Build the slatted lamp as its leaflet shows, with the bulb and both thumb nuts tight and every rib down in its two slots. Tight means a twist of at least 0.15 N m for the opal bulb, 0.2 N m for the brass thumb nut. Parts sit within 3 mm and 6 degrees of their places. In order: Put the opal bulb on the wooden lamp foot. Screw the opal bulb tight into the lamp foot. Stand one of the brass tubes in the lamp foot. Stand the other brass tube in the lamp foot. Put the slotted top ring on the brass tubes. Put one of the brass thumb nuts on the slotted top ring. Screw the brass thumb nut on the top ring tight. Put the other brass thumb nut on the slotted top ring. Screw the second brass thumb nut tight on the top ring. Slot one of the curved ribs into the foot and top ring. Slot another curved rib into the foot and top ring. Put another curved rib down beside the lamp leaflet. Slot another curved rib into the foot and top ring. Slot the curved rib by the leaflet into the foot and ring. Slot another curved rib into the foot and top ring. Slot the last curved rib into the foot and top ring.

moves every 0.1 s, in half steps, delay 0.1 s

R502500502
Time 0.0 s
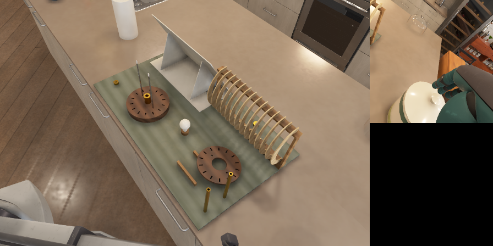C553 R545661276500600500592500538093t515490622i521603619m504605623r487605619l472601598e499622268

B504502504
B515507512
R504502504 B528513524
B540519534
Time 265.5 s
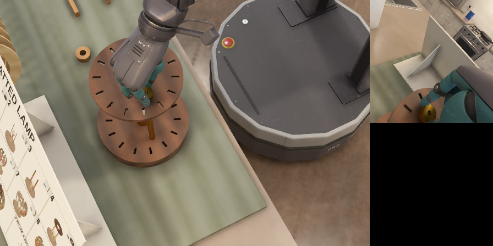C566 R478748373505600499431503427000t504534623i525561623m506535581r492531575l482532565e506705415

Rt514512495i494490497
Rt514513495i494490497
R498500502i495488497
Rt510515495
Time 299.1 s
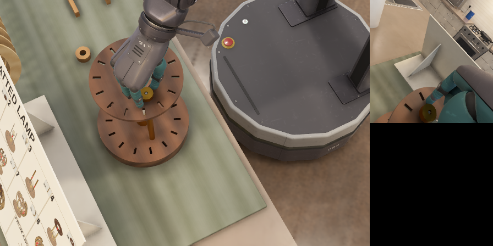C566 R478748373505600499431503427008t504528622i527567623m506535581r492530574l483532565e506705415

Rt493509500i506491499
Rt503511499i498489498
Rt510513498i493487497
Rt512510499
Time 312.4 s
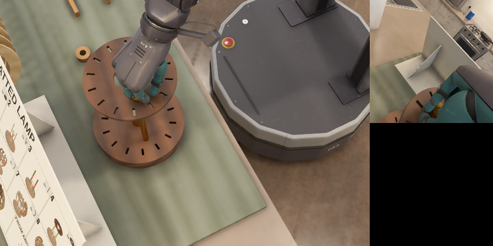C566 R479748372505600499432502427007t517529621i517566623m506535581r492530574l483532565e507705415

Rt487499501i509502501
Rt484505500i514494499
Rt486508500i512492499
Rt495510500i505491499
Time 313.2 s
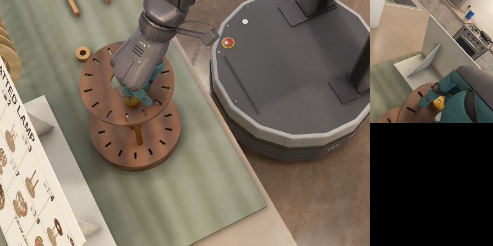C566 R478748373505600499431503428000t505538622i526553621m506536581r492530574l483532565e506705415

Rt507505498i498500500
Rt506505497i497501500
Rt506504497i497501500
Rt505503497i496501500
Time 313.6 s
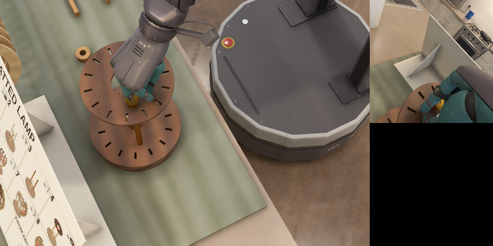C566 R478749373505600499431503428000t513541620i522551620m506535581r492530574l483532565e507705415

Rt505503498i496501500
Rt505503498i496500500
Rt505503498m500500501
Rt501489502i497513502
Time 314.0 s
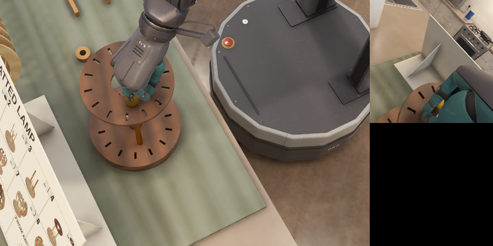C566 R478749373505600499431502428000t516541619i518554620m506535581r492530574l483532565e507705415

Rt500486503i498515503
Rt499485502i498515502
Rt496491501i501511502
Rt490497500i507508502
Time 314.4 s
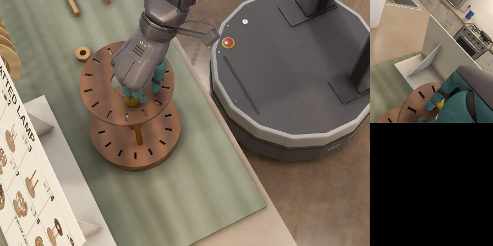C566 R479748373505600499431503428006t516527621i516562622m506535581r492530574l483532565e507705415

Rt485504500i513504501
Rt484508500i514499500
Rt492509500i509494499
Rt501510499i500491498
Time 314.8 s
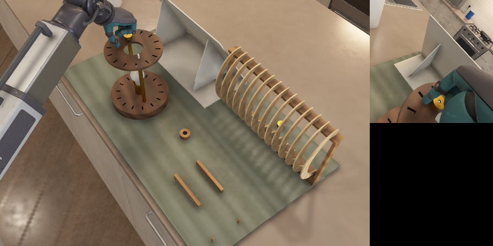C553 R449688472495600500557503582004t500531622i530565623m506535581r492530574l483532565e428645426

Rt509513498i494488497
Rt510513498i492487497
Rt510507499i496493498
Ri498498500
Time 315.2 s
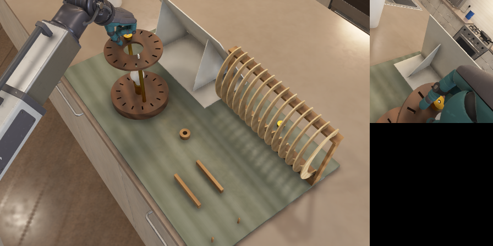C553 R449688472495600500557503582000t506540621i525551620m507536582r492530574l483532565e427645426

Rt507504498i499501500
Rt505504498i497501500
Rt505503497i496501500
Rt505503497i496501500
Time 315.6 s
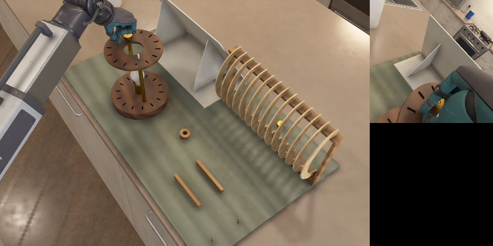C553 R449688472495600500557502582000t513541620i522551620m506536581r492530574l483532565e427645426

Rt505503497i496500500
Rt505503498i497500500
Rt505503499
Rt501487503i497514502
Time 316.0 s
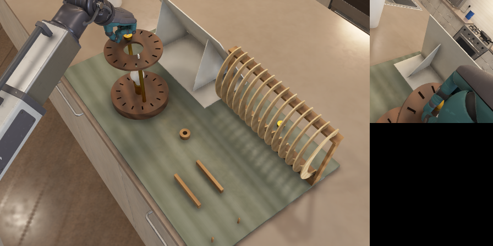C553 R449688472495600500557502582000t516541619i517554620m506535581r492530574l483532565e427645426

Rt500484503i498517503
Rt498485502
Rt493493501i505510502
Rt486501500i511506501
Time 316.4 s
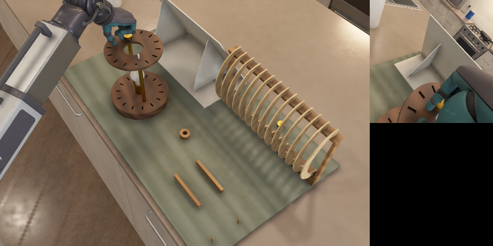C553 R449688472495600500557503582007t517527621i516562622m506535582r492530574l483532565e427645426

Rt483506500i514501500
Rt488509500i511496499
Rt497510500i504492499
Rt506512499i496489498
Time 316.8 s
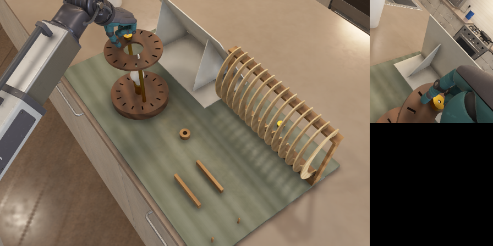C553 R449688472495600500557503582002t499532622i531563622m506535582r492530574l483532565e428645426

Rt510513498i493487497
Rt511508499i494491498
Ri497496499
Rt507505498i498500500
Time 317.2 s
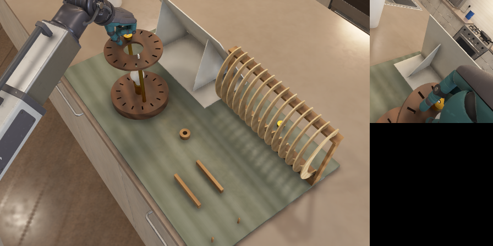C553 R449688472495600500557503582000t508539622i524550620m507536582r492530574l483532565e427645426

Rt506504497i498501500
Rt506504497i497501500
Rt505503497i496501500
Rt505503498i496500500
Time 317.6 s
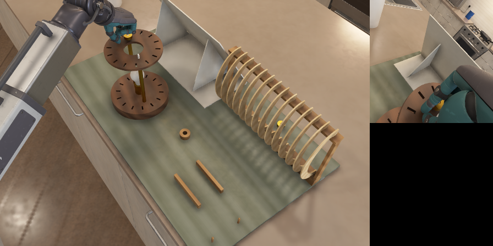C553 R449688472495600500557502582000t514541620i522551620m506535581r492530574l483532565e427645426

Rt505503498i496500500
Rt505503498
Rt501488502i497513502
Rt500485503i498516503
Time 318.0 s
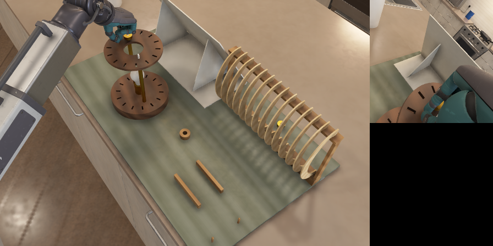C553 R449688472495600500557502582000t517541619i517554620m506535582r492530574l483532565e427645426

Rt499485503i498515502
Rt495492501i502511502
Rt489499500i509507501
Rt484505500i514503501
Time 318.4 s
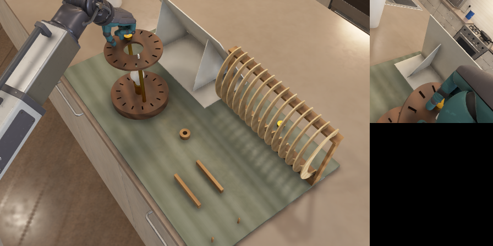C553 R449688472495600500557503582008t515526622i517563622m506535582r492530574l483532565e427645426

Rt485508500i514499500
Rt493509500i507494499
Rt502511499i498490498
Rt510513498i493486497
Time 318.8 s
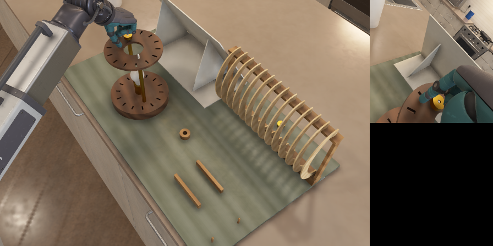C553 R449688472495600500557503582000t499534622i532562623m506535582r492530574l483532565e428645426

Rt512509499i493489497
Ri496494498
Rt507505499i498499500
Rt505504498i498501501
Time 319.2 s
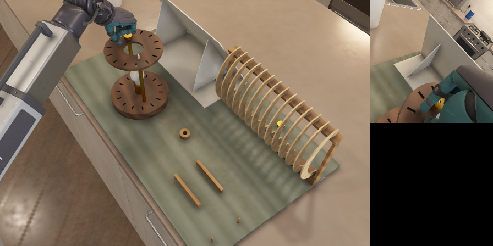C553 R449688472495600500557502582000t509539622i524550619m507536582r492530574l483532565e427645426

Rt505504497i497501500
Rt505504497i496501500
Rt505503497i496501500
Rt505503498i496500500
